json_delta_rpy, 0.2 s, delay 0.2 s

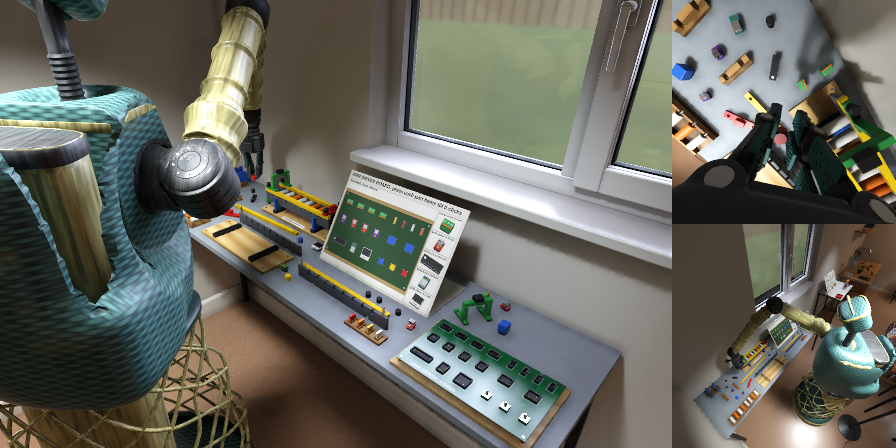R 829 -51 883, 1 0 -100, 0 -100 0, 18. Base. Camera -715 -627 1515, 87 15 -47, 17 -99 -1

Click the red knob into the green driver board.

{"arm": {"position": {"x": -38.8, "y": -27.5, "z": 5.5}, "rotation": {"roll": 0.0, "pitch": 0.1, "yaw": -0.7}, "grip": 0.00}}
